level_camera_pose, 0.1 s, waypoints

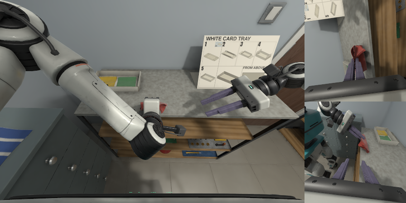R 226 343 268, -79 61 0, 1 1 100, 50. L 7 368 306, 6 54 84, -1 84 -54, 4. Base. Head 0 49. Camera 1353, 0 75 66, 100 0 0
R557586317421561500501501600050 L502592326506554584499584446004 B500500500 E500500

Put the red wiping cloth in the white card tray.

R557586317422562500501501600050 L501587328506562579500579438000 E498499
